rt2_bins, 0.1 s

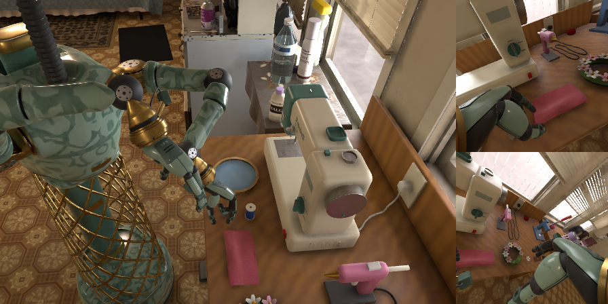R 455 -12 314, 0 0 -100, 100 0 0, 81, tips 13 -10 103, 18 89 104, 3 90 105. L 449 108 74, 21 -38 -90, -63 -76 17, 14, tips 13 -21 104, 13 -59 105, 5 -36 62. Camera 767 -274 808, -44 56 -70, 77 64 2

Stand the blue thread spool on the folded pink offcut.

0 128 128 128 128 128 128 0 128 128 128 128 128 128 128 128 128 128 128 128 128 128 128 210 128 128 128 128 128 128 128 128 128
